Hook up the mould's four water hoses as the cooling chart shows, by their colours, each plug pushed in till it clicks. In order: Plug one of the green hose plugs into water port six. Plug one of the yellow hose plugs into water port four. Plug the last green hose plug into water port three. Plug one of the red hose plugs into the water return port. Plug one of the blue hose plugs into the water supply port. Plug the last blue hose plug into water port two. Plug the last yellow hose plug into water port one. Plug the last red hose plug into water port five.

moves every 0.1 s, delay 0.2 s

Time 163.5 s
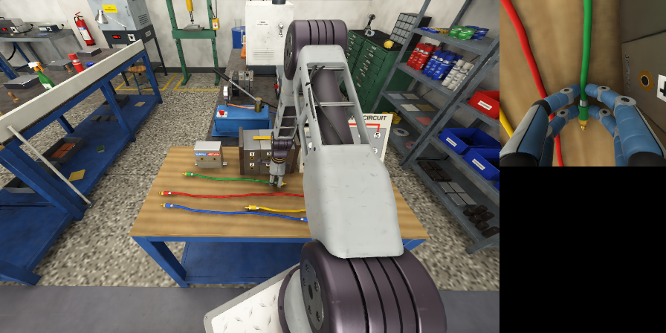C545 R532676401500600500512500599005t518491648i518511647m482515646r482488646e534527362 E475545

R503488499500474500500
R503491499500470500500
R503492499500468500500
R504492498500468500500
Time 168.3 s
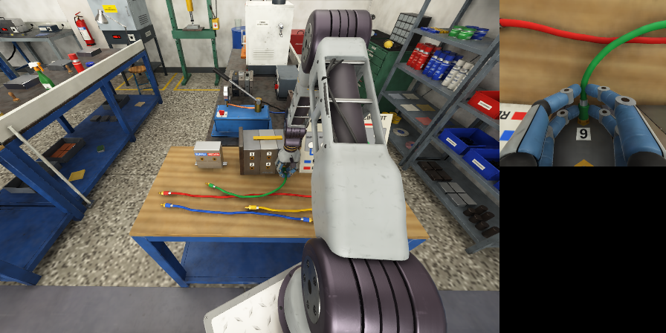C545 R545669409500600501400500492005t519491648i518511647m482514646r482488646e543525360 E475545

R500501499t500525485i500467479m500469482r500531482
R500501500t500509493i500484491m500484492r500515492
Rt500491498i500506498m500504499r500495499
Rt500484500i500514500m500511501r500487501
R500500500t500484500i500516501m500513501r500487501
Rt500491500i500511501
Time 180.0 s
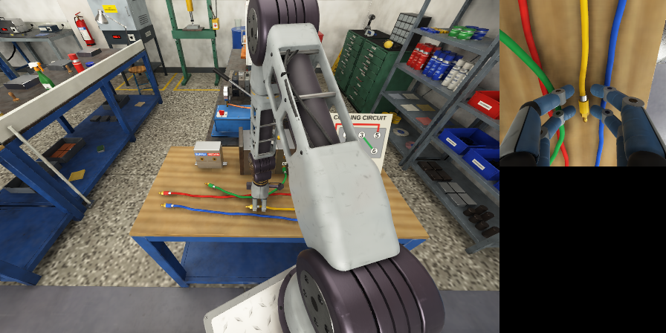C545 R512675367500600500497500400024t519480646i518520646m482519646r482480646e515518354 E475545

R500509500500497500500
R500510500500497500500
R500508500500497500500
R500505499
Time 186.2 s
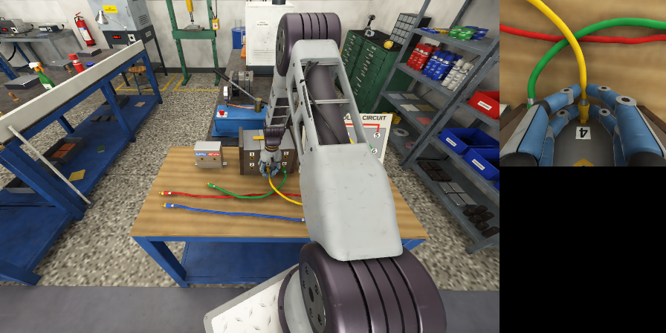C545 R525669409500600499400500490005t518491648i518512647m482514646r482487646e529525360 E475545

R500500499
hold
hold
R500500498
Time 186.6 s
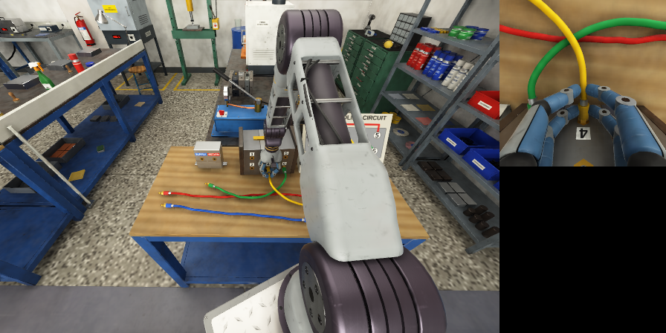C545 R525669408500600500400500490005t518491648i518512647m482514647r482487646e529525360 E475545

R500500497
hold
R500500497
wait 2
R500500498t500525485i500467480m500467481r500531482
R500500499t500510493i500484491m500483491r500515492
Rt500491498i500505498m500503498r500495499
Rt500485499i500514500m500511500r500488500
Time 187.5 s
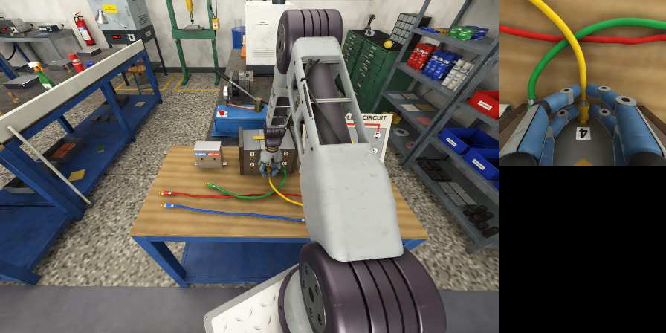C545 R525669408500600500400500490006t518490647i518512647m482515647r482487646e529525360 E475545

R500500500t500483500i500516501m500512501r500487501
Rt500490500i500511501
Rt500498501i500504501m500504501r500496501
Rm500501500
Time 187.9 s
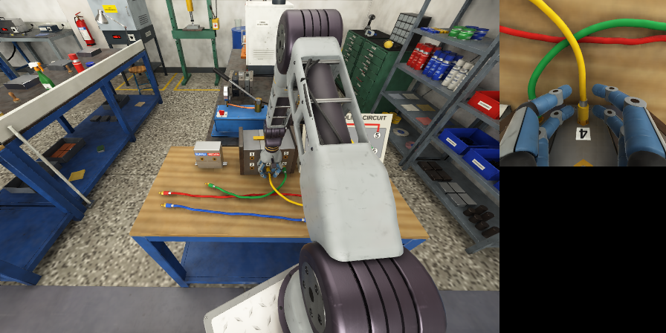C545 R525669408500600500400500490036t518473646i518525646m482525646r482475646e529525360 E475545

R500499500i500499500m500499500r500501500
R500494497
R499487494
R494478490500498500500
R486473487500495500500
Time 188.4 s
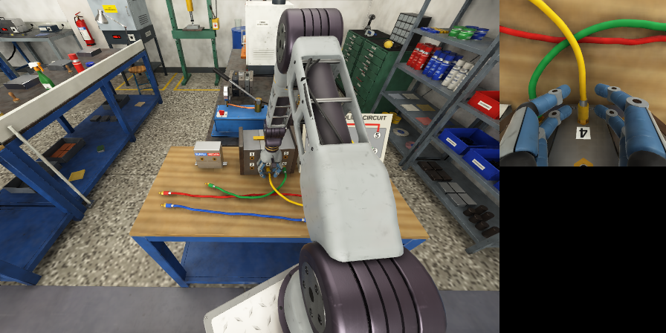C545 R525667407500600500400500490035t518474647i518526647m482526647r482474647e529522359 E475545

R469480486500487500500
R453491487499478500500
R443501490499473500500
R442506492500471500500
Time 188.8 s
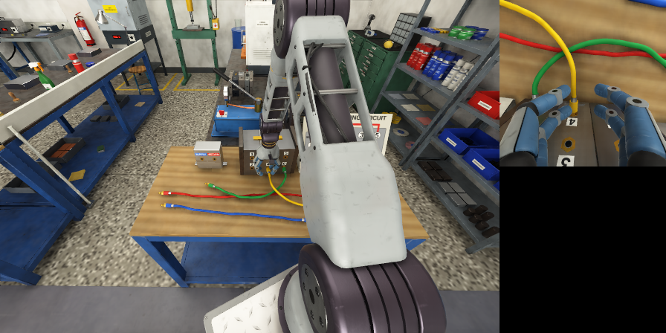C545 R515658402500600500403500477035t518474647i518525647m482525647r482474646e521515353 E475545

R440509493500471500500
R440509493500471500500
R441509493500471501500
R443509493500472501500
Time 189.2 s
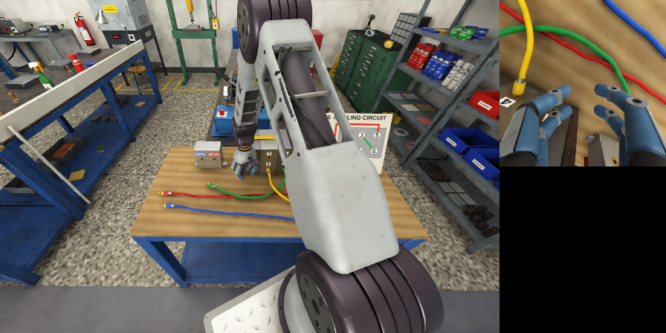C545 R490661398501600500421500438035t518474647i518525647m482525647r482474646e505519351 E475545

R449508494500476501500
R458506496500481500500
R471504497500487500500
R481503498500492501500
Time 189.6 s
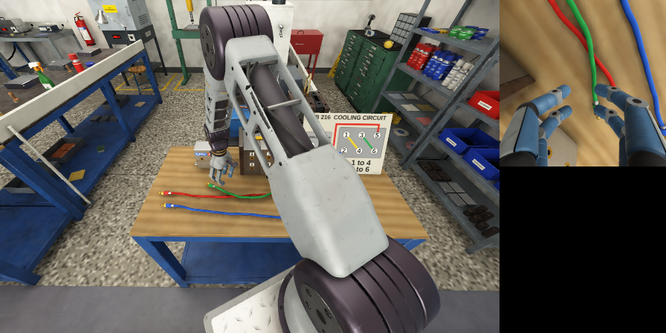C545 R467664395500600500451500413035t518474647i518525647m482525647r482474646e492524348 E475545

R492502499
hold
hold
hold
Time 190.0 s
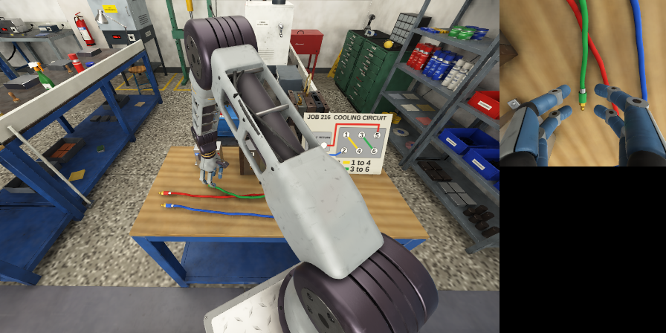C545 R460665394500600500460500408035t518474647i518525647m482525647r482474646e489526347 E475545

hold
R500503500
R500507501t500503500i500498500m500498500r500501500
R499515501500502500500t500503499r500502499
R499521501500503500500t500508498i500490498m500490498r500510498
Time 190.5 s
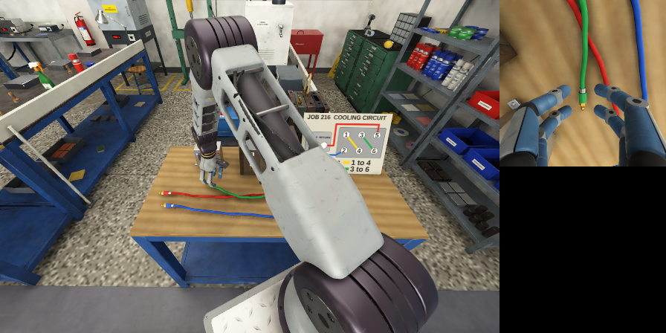C545 R460666394500600500460500408035t518475647i518525647m482525647r482474646e489527348 E475545

R499524500t500501500i500498500m500498500r500502500
R499522500t500503500i500495499m500495499r500504500
R499516500t500497501i500503501m500503501r500498501
R500510500
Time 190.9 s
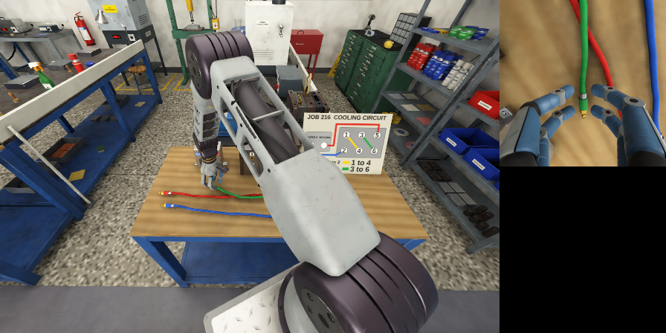C545 R459675395500600500457500410024t518480646i518520646m482520646r482480646e487534350 E475545

R500505500
hold
R500500500
Rt500502500i500498500m500498500r500501500
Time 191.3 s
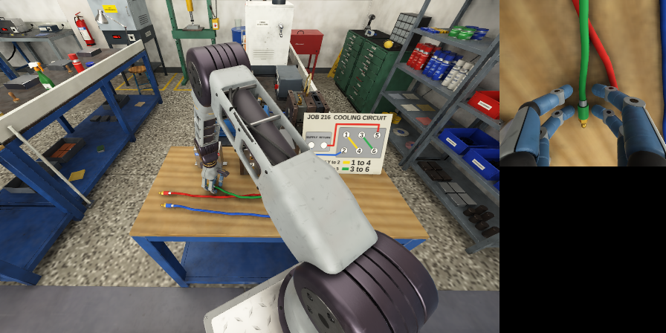C545 R459679395500600500457500410028t518478647i518522647m482522647r482479646e486537351 E475545

Rt500506500i500495500m500495500r500504500
Ri500495500m500495500
Rt500506500i500495500m500495500r500504500
Rt500505500i500495500m500495500r500504500
Rt500505500i500495500m500495500r500504500
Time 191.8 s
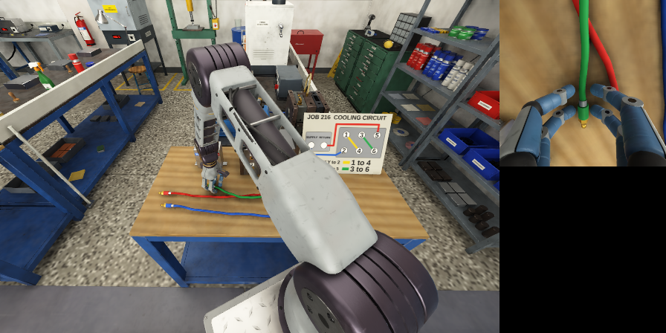C545 R459679395500600500457500410019t518483647i518518647m482518647r482482646e486537351 E475545

Rt500505500i500495500m500498500r500504500
Rt500506500i500495500m500500499r500499500
Rt500506500i500495500
Rt500507499i500494499
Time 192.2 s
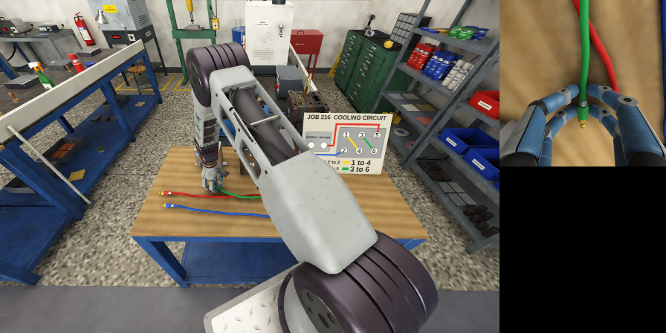C545 R459679395500600500457500410009t518488647i518513647m482516647r482484647e486537351 E475545

Rt500503499i500492499m500499500
Rt500513494i500483493m500486495r500514495
Rt500523488i500471484m500473487r500527487
Rt500531482i500462475m500464479r500536480
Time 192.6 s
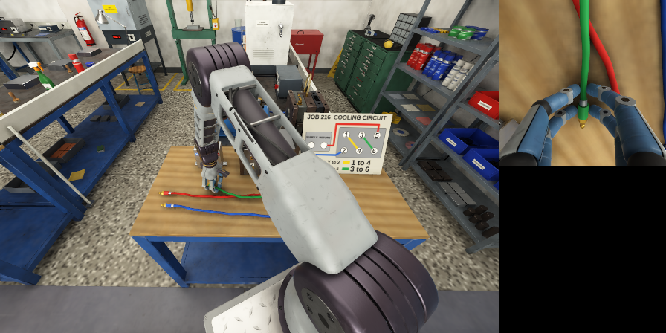C545 R459679395500600500457500410007t518489649i518512648m482516647r482483646e486536351 E475545

Ri500462475
hold
hold
hold
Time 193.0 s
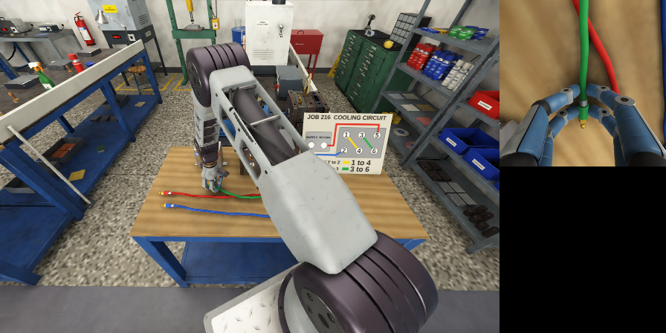C545 R459679395500600500457500410006t518490648i518511647m482514646r482487645e486537351 E475545

R501493500500501500500
R503485500500502500500
R510475500500507500500
R519469501500512500500
R535468501501519500500
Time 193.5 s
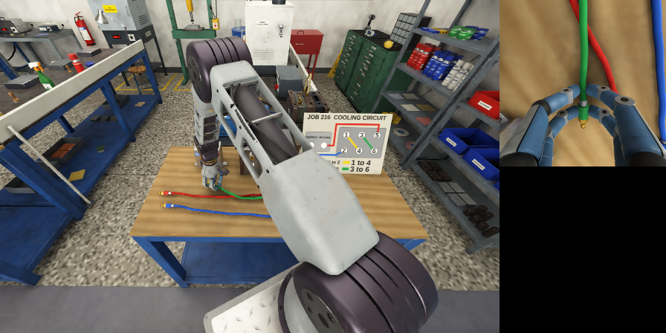C545 R461673394500600500453500412006t518490648i518511647m482514646r482487645e488531350 E475545

R549474500501524500500
R557480500500527501500
R559485500500527501500
R560487500500527500500
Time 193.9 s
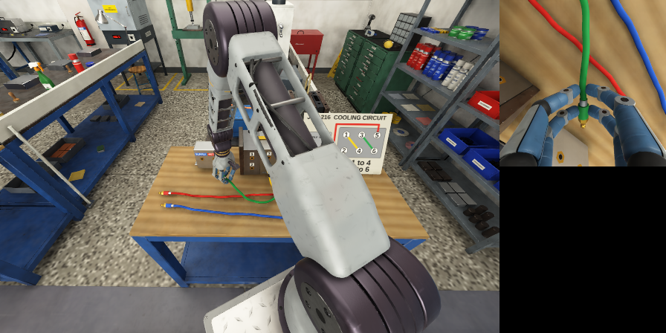C545 R480661395499600501427500432006t518490648i518511647m482514646r482487645e501518349 E475545

R560487500500527500500
R560486500501526500500
R558487500501525499500
R551489504500521499500
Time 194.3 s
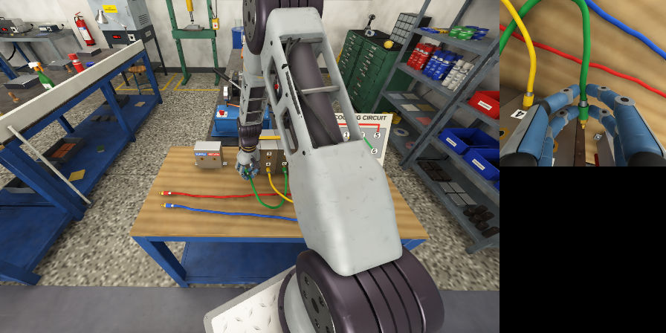C545 R506656395498600503406499466006t518490648i518511647m482514646r482487645e518510349 E475545

R542491509500516500500
R527495512500509500500
R513499512500504499500
R504501508
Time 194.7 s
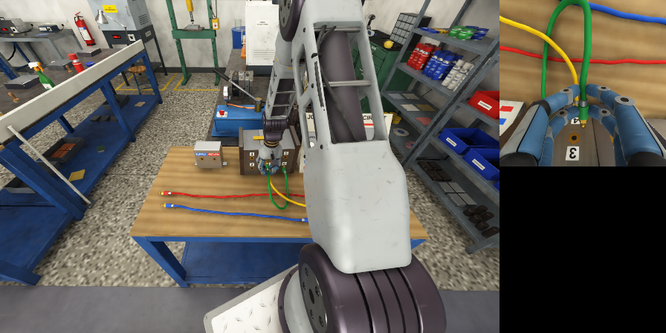C545 R524652399499600503400499490006t518490648i518511647m482514646r482487645e530508349 E475545

hold
hold
hold
R499499504499499500500
R499498508498499500500
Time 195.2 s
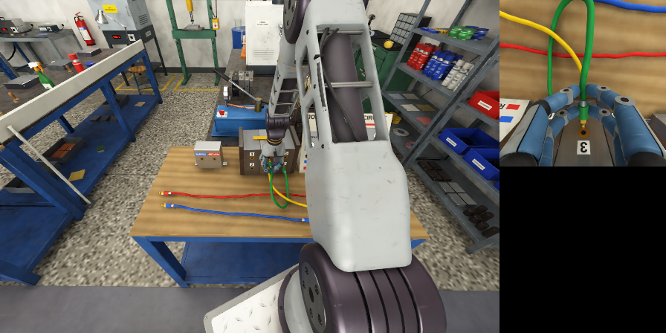C545 R525652401500600503400500492006t518490648i518511647m482514646r482487645e530509350 E475545

R499499510498500500500
R500499509
R500500509
R500500509
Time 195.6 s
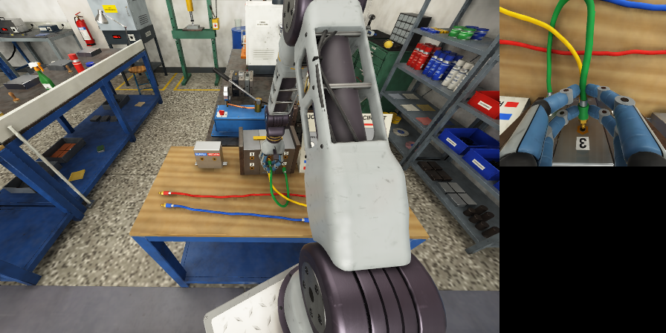C545 R525651404500600501400500491006t518490648i518511647m482514646r482487645e530510351 E475545

R499500512
R499500515
R499500516
R499499517
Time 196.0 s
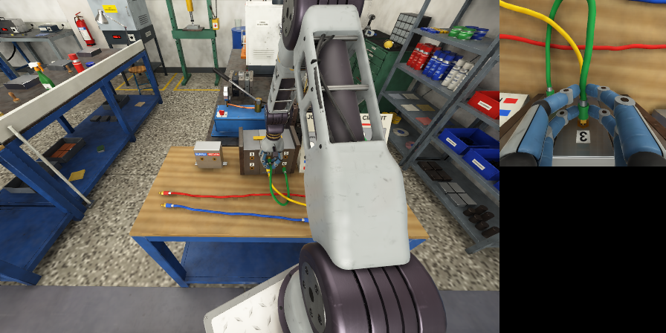C545 R525652407500600500400500491006t518490648i518511647m482514646r482487645e530513353 E475545

R499499514
hold
Rr500533481
hold
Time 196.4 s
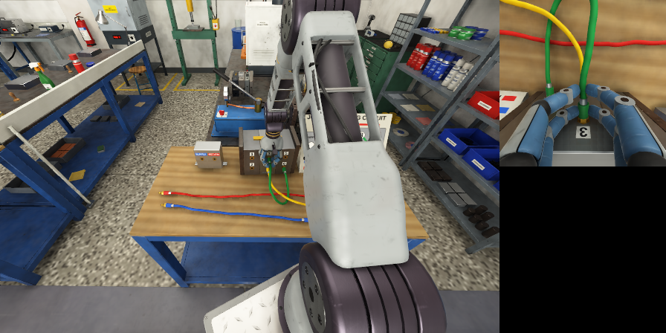C545 R525652409500600499400500491006t518490648i518511647m482514646r482487645e530514354 E475545

R499499511
R500499507
R500499502
R500499499
R500499497
R500499497
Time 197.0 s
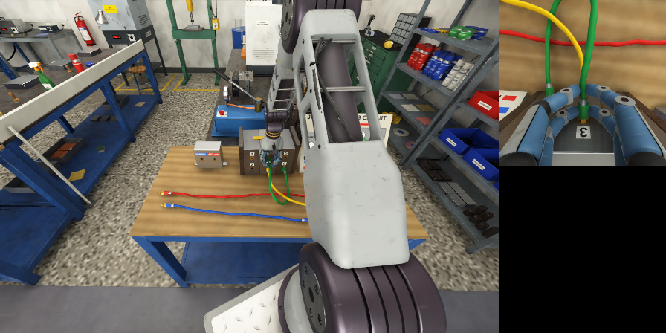C545 R525652409500600500400500491006t518490648i518511647m482514646r482487645e530513353 E475545

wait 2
Rt501526485i500466479m500469483r500529484
R500500499t500510492i500484490m500484492r500514493
Rt500492498i500506498m500504499r500495500
Rt500485499i500514499m500511500r500488501
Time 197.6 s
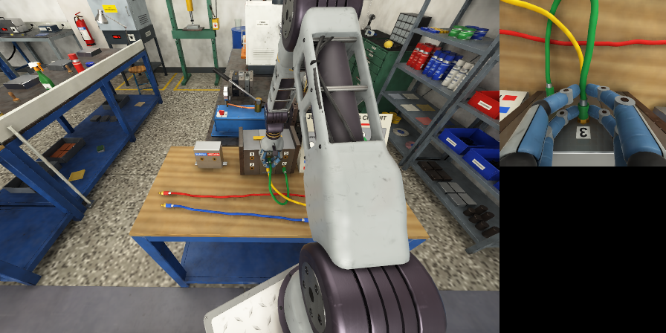C545 R525652408500600501400500491006t518489647i518511647m482514646r482487645e530512352 E475545

Rt500484500i500516500m500513501r500487501
Rt500491500i500511501r500490501
Ri500504501m500504501r500496501
Rt500501500m500500501r500500501
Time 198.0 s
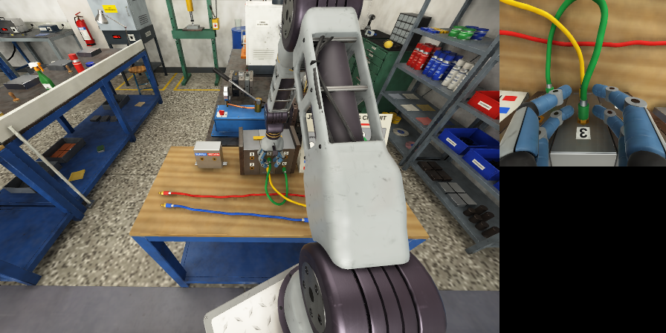C545 R525651408500600501400500491036t518474646i518526646m482526646r482474646e530512352 E475545

Ri500499500m500499500r500501500
R500495498
R500489496
R494480490500498500500
R484473484500495500500
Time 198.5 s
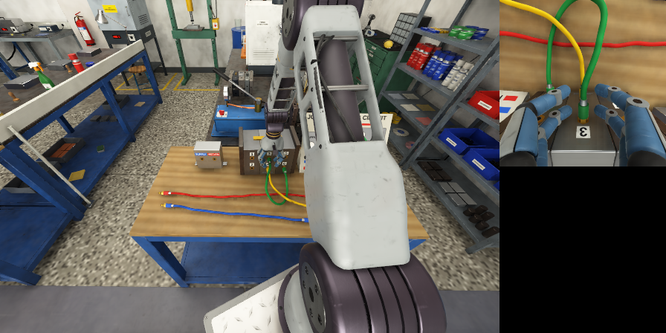C545 R525649407500600501400500491035t518474646i518526647m482526647r482475647e530510351 E475545

R466478482500489500500
R449495486500482500500
R438509489499477500500
R437514490499475500500
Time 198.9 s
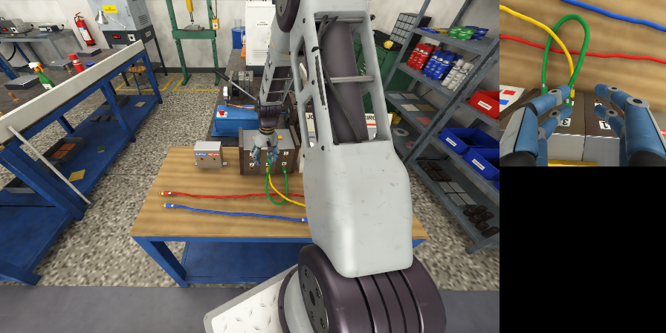C545 R511642401500600501403500475035t518475646i518526646m482526647r482475647e522504344 E475545

R437515491500475500500
R436515490500475500500
R436514490500474500500
R437515491500474501500
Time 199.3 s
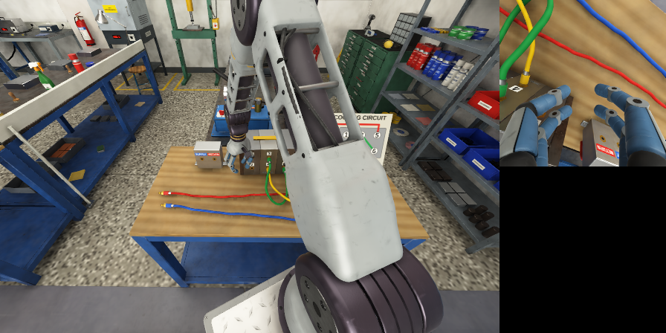C545 R484648396500600500419501441035t518475646i518526646m482526647r482475647e505509344 E475545

R437515492500475501500
R437514492500475501500
R437514491500475500500
R437514491500475500500
